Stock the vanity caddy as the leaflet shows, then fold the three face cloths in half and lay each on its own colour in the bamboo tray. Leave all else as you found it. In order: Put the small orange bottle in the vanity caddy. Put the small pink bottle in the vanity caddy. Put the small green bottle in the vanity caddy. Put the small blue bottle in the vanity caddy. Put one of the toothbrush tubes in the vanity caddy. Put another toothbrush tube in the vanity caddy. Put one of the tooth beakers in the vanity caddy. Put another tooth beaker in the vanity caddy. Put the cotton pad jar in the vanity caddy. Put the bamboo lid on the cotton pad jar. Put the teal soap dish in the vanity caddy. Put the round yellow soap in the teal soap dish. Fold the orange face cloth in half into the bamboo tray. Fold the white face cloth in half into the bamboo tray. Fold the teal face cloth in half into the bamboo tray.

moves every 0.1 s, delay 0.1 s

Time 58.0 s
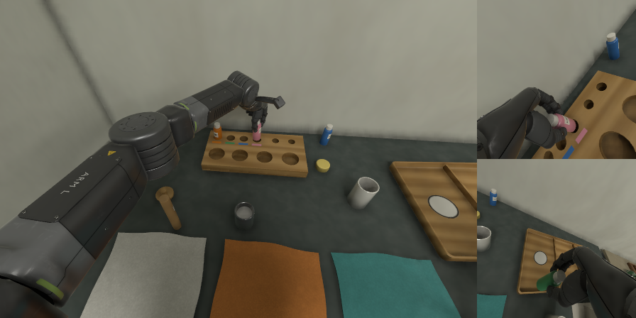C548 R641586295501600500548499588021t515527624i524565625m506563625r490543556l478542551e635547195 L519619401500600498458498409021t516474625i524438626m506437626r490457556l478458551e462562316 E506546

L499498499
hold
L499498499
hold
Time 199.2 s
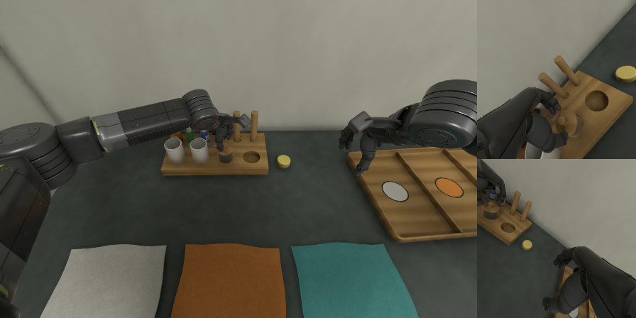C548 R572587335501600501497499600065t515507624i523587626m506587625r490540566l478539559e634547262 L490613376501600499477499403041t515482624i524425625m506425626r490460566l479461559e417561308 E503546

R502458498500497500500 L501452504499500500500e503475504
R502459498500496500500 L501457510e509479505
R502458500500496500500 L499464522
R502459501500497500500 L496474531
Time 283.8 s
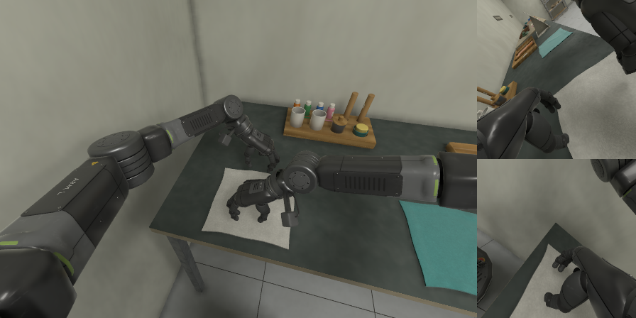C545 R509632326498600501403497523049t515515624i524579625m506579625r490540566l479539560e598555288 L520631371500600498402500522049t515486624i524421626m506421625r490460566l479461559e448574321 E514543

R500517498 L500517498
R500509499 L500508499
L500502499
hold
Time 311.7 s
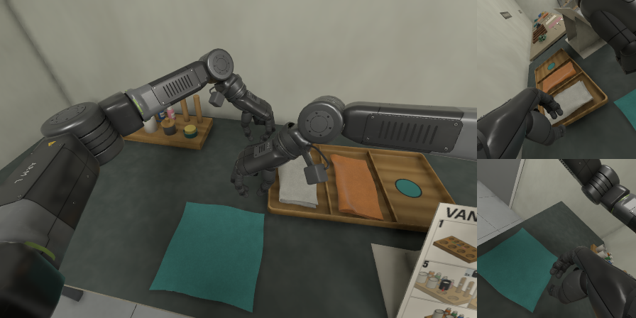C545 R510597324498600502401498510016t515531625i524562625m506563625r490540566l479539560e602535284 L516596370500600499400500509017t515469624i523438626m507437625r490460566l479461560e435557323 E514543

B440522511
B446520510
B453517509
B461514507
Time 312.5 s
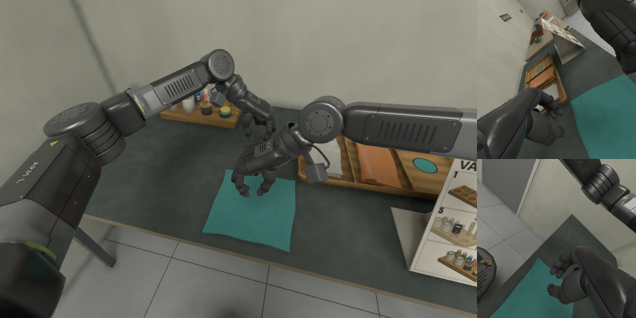C545 R511597325498600502401498510016t515531625i524562625m506563625r490540566l479539560e603536286 L517596371500600499400500509017t515469624i523438626m507437625r490460566l479461560e436558325 E514543

hold
hold
hold
hold
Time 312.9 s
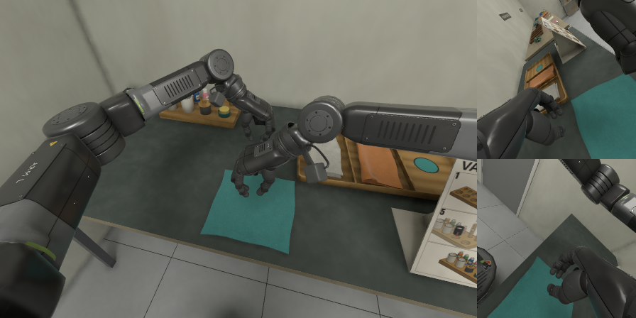C545 R510597324498600502401498510016t515531625i524562625m506563625r490540566l479539560e602535284 L516596370500600498400500509017t515469624i523438626m507437625r490460566l479461560e434557323 E514543

hold
hold
hold
hold
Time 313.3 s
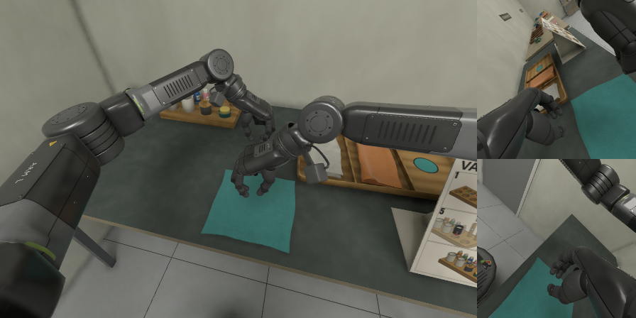C545 R510597324498600502401498510016t515531625i524562625m506563625r490540566l479539560e602535285 L516596370500600499400500509017t515469624i523438626m507437625r490460566l479461560e435557323 E514543

R499506497500501500500i500501500 L501506498500501500500t500501500i500499500m500499500
R499514496500502500500t500494499i500507500m500506500 L503514497500502500500t500507500i500493500m500494500
R498523496500503500500t500489499i500512500m500512500 L505523496500503500500t500512500i500488500m500488500
R498528497500503500500t500486500i500514500m500514500 L507528496500504500500t500513500i500486500m500487500
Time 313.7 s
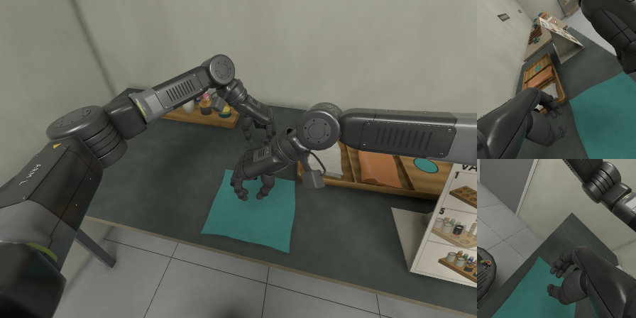C545 R510602324498600502401498512026t515526624i524568625m506568625r490540566l479539560e602538285 L517602370500600498401500511028t515475625i523432626m507431625r490460566l479461560e436560323 E514543

R498532497500504500500i500510500m500510500e496510504 L507532496500504500500
R498533497500504500500e496510504 L506532497501504500500t500505500
R498532497501504500500e494510505 L505531498501504500500
R498532497500504500500e494512505 L504532498500504500500
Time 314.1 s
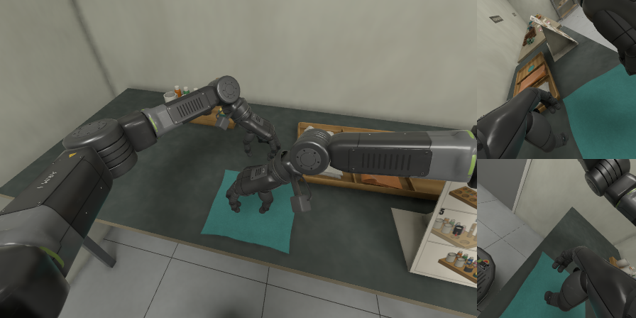C545 R509616323498600502402498518046t515516625i524578625m506578625r490540566l479539560e600542287 L519615369500600499401500517046t515484625i523422626m507422625r490460566l479461560e439567322 E514543

R498531497500504501500e494512504 L503531498500504500500
R499531498500504501500 L500532499500504500500
R499531498501503500500 L500532499500503500500
R500531498501502500500 L500532499501502500500
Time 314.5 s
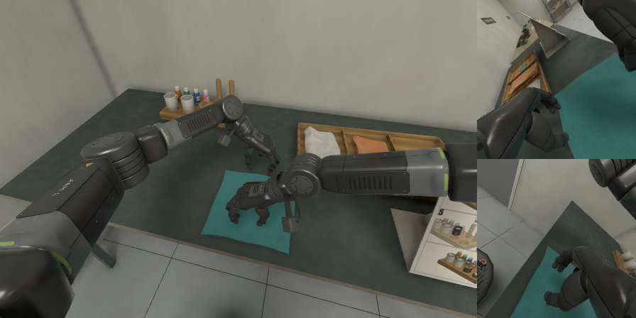C545 R508630323498600501403497523046t515516625i524578625m506578625r490540566l479539560e597548289 L520630369500600498402500522046t515484625i523422626m507422625r490460566l479461560e444574321 E514543

R500524499 L501524499501501500500
R501517499500501500500 L501516498
R500509499 L501507498
hold
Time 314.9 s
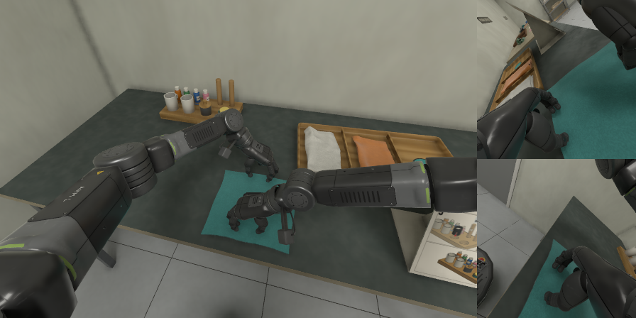C545 R509638323498600502403497524046t515516625i524578625m506578625r490540566l479539560e596553289 L520638369500600499403500523046t515484625i523422626m507422625r490460566l479461560e447578320 E514543

R500499499
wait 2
R500501499 L500502499
R500504499e497501502 L500505499
R500506499 L501506499
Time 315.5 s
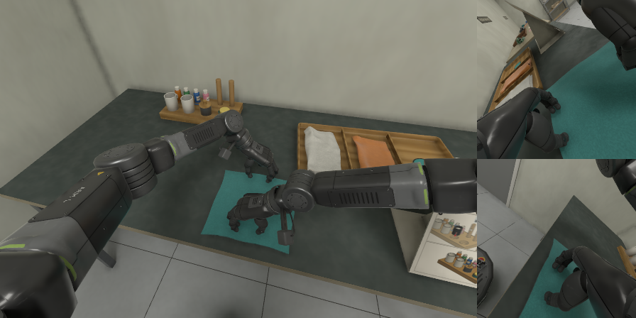C545 R509639323498600502403497524046t515516625i524578625m506578625r490540566l479539560e596553290 L520639369500600499403500523046t515484625i523422626m507422625r490460566l479461560e447579320 E514543

R500505499 L501505499
R500503499
hold
L500502499
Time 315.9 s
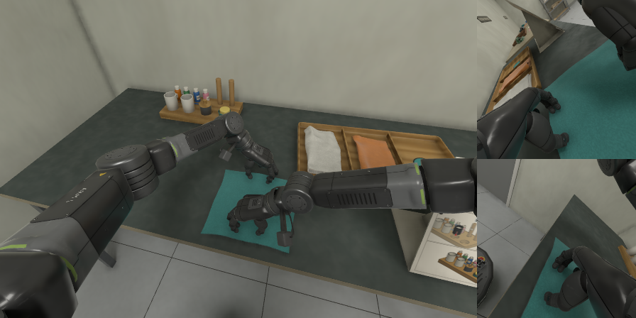C545 R509640323498600502403497524047t515516625i524578625m506578625r490540566l479539560e595553290 L520639369500600499403500523046t515484625i523422626m507423625r490460566l479461560e448579320 E514543

hold
Rt500505499i500498500m500497500 Lt500496500i500503500m500502500
Rt500507500i500495500m500495500 Lt500493500i500505500m500505500
hold
Rt500501500i500495500m500495500 Lt500499500i500506500m500505500
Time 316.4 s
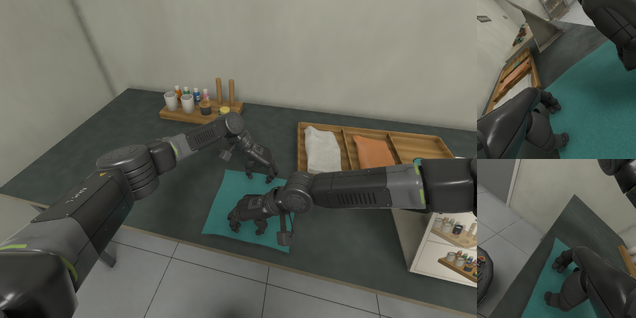C545 R509640323498600502403498524043t515516625i524574625m506574625r490540566l479539560e595553290 L520639369500600499403500523043t515484625i524425626m507426625r490460566l479461560e448579320 E514543

Rt500506499i500498500m500498500 Lt500493499i500503500m500502500
Rt501518497i499493499m500493498r500501498l500500498 Lt501481496i499508498m499507498r500499498l500500498
Rt502529493i499489497m499488496r500500497 Lt502470493i499513497m499512496r500500497
Rt503531491i499487496m499487495l501500497 Lt502469491i499514496m499513495l501500497
Rt502521493i499489497m499490497r500500497 Lt502480494i499511497m500510497r500500497
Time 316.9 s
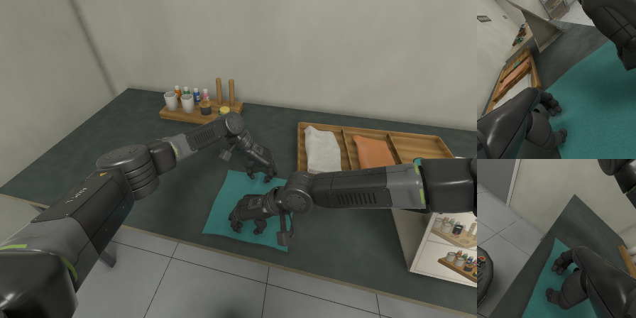C545 R509640323498600502403498524015t516535621i523565624m506565623r490540564l478539558e595553290 L520640369500600499403500523014t516465621i523435624m506435623r490460564l479461558e448579320 E514543

Rt500503500i500496500m500496500r500500497l501501498 Lt500496500i500506499m500504500r500500497l501500497
Rt500505499i499494500m500495500r500500497l501500498 Lt500493498i499508498m500506499
Rt501509498i499492499m500493499r500500497l500500498 Lt501490496i499510498m500508498r500500497l500500498
Rt501511496i499491498m500492498l500500498 Lt501488495i499512497m500509497l500500498
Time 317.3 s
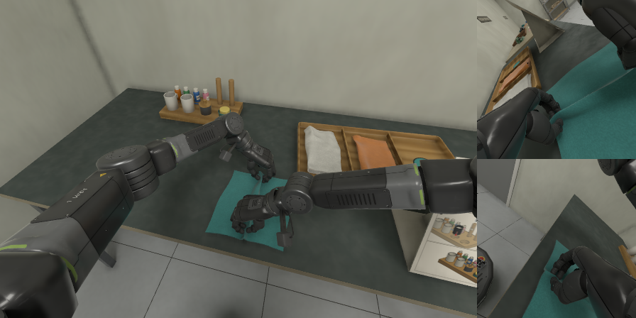C545 R508640323498600502403497524001t517544619i522560623m506559622r490540561l479540555e595553290 L521640369500600499403500523004t517457620i523438624m506439623r490460561l480461555e447579320 E514543

Rt501511496i499490498m500492498r500501497l500500498 Lm500509497r500499497l500500498
Rt500507498i500492498m500493498l500501498 Ll500499498
Rt500503500i500494499m500496499r500501498l500501498 Lt500491497i498510497m499507498r500499498
Rt499499501i500496499m500497500r500501498 Lt499495499i499508498m499505499l500499499
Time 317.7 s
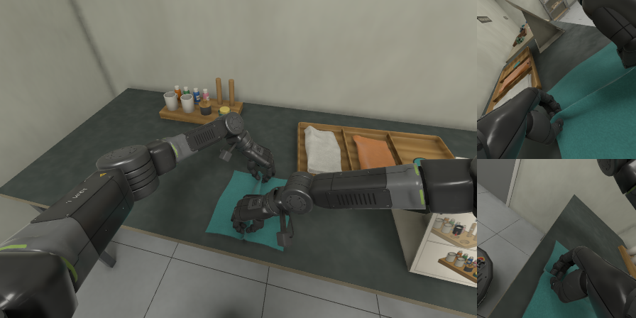C545 R508640323497600502403497524000t517543621i523559624m506558624r490541558l479541552e595553290 L521640369500600499403501523003t517458620i523439624m507441623r490459558l479460552e447579320 E514543

Rt499497502i500497500m500499500l500501499 Lt499498501i499506499m499503500r500499499l500499499
Rt499505498i499494498m500495498r499502500 Lt500490497i499511497m500507498
Rt501515493i498489496m500491496 Lt501484493i498514495m500511495r499499499l500499499
Rt502519491i498488495m499489495r500501500 Lt501482492i498515495r499499499
Lm499511495
Rr500500499
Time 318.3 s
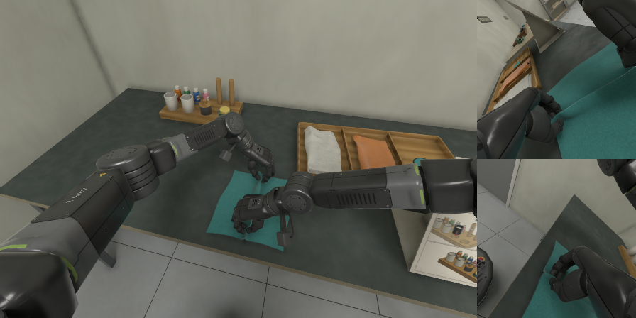C545 R508640323497600502403497524000t517542621i523557624m506556623r490543557l478542551e595553290 L521639369500600499403501523002t517458621i524440625m507442624r490458556l478458551e447579320 E514543

Ri498488496 Li497515495m498511495r500499500
Rt502518492 Lt501482492m499512495
R501498499 L498499499
R501493499t502519491i498488495m501490495 L498494500t501481491i498516494e498494502
R501487498i498487495 L498488500e496491503
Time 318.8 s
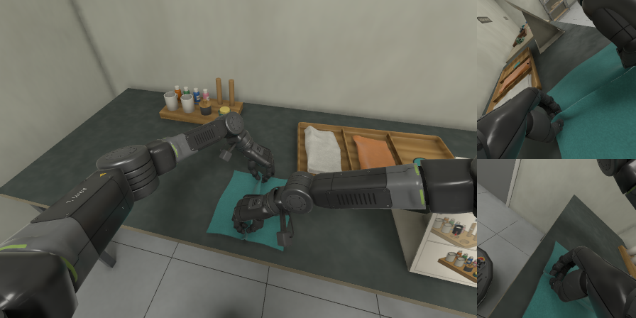C545 R509640323498600502403497524000t517543622i523557625m505555623r490543556l478542551e595553290 L521639368500600499403501523001t517458622i523440626m507443624r490457556l478458551e447578320 E514543

R500481498 L499481500t501480491m499511494
R499478498m499490495 L500477498
R499477498t501520491 L501476498
R500477498 L500477498i498516494m498512494
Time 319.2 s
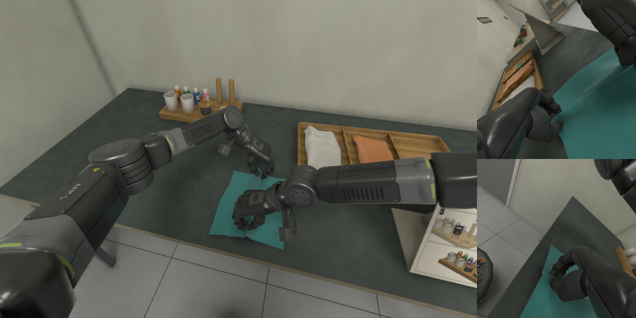C545 R509632322498600502403497524000t517542622i523557625m506555624r490543556l478542551e597548289 L520632368500600499403500523001t517458622i523440626m507443624r490457556l478458551e444574321 E514543

R500477499 L500477499
R500477498m499489495e502486498 L501476499
R501477498 L500477499
R501477499 L500477499t501479491
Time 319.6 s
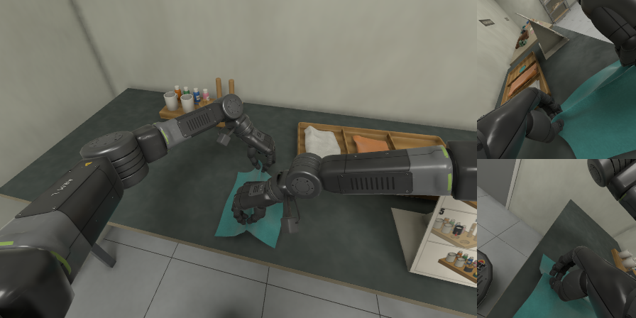C545 R509623322498600502403497524000t517543622i523557625m506555624r490543556l478542551e599542288 L520623368500600499403500523001t517459622i524441626m505444624r490457556l478458551e442570322 E514543

R501478499i498487495 L500478500
R501479500 L501478499e501487503
R501478500 L501477499i497516494
R500477499 L500477499
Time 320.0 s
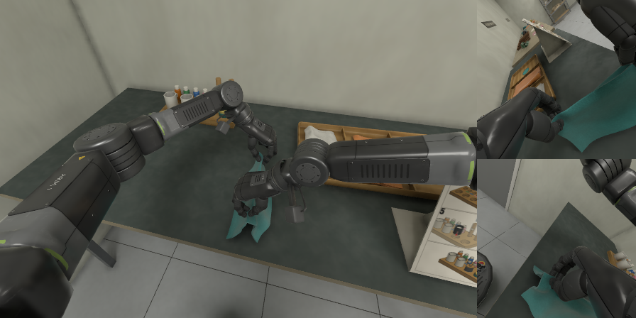C545 R509615322498600502403497524000t517542622i522557625m505554624r490543556l478542551e600538286 L520614368500600499403500523001t517458622i524441626m505444625r490457556l478458551e442566323 E514543

R499477498i498487495 L500477499
R499477498e501488497 L500476499e501494501
R500479499e501488497 L500477498e501489502
R500478499t502521490 L500478498e501487502
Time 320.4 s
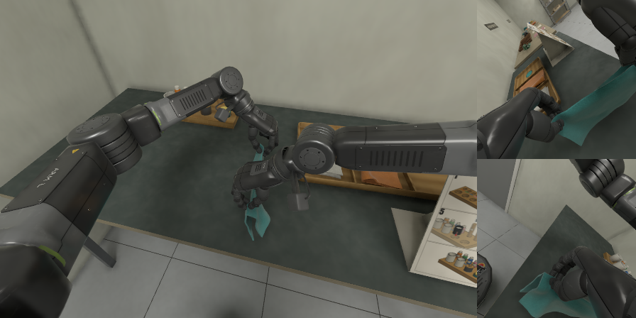C545 R509605322498600502403497524000t517542622i522557625m505554624r490543556l478542551e601533285 L520605368500600499403500523001t517459622i525441626m505444625r490457556l478458551e441562323 E514543

R500477499 L501478499e501487502
R500481499 L501481499
R500486499 L500486499
R500491499 L500490499
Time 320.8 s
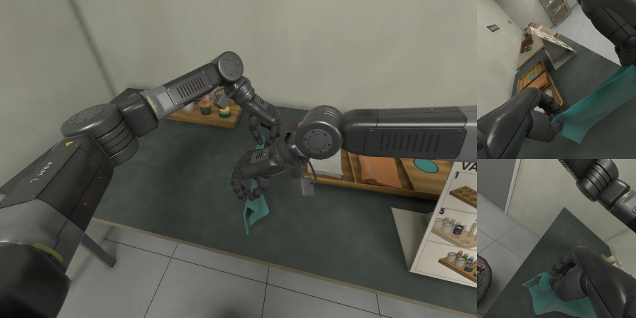C545 R509597322498600502403497524000t517542622i522557625m505554624r490543556l478542551e602530284 L520597368500600499403500523001t517459622i525441626m505444625r490457556l478458551e441557324 E514543

hold
hold
hold
hold
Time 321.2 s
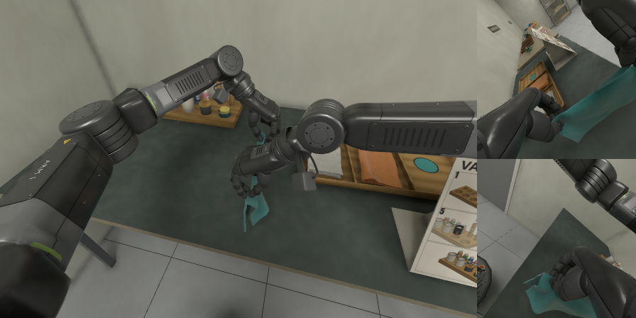C545 R509596322498600502403497524000t517542622i522557625m505554624r490543556l478542551e602530283 L520595368500600499403500523001t517459622i525441626m505444625r490457556l478458551e441557324 E514543

hold
hold
hold
hold
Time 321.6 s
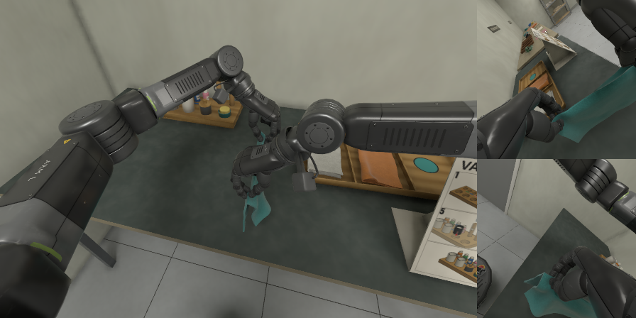C545 R509596322498600502403497524000t517542622i522557625m505554624r490543556l478542551e602530283 L520595368500600499403500523001t517459622i525441626m505444625r490457556l478458551e441557324 E514543

hold
hold
hold
hold
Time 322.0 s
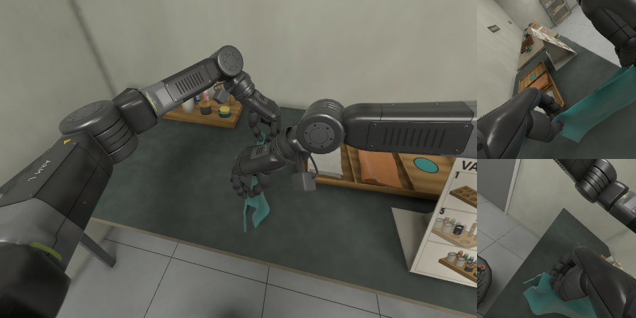C545 R509596322498600502403497524000t517542622i522557625m505554624r490543556l478542551e602530283 L520595368500600499403500523001t517459622i525441626m505444625r490457556l478458551e441557324 E514543

hold
hold
hold
hold
